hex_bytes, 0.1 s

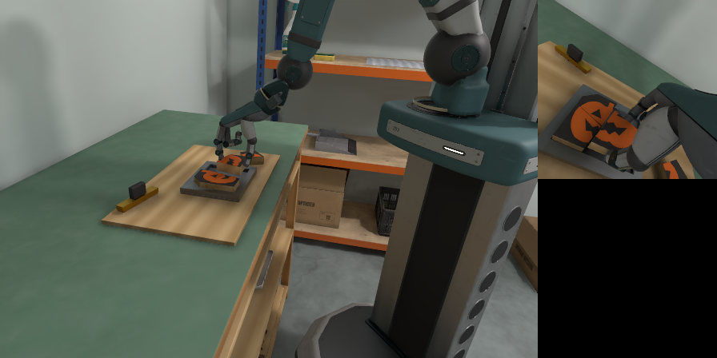R -66 311 766, -7 98 -16, -93 -1 36, 31, tips 15 14 124, 15 76 126, 6 44 63. Base. Camera 378, 2 42 90, 100 -5 0

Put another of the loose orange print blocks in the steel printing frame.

7EC7F285B800800800D5F800800800800800800800800800800800800
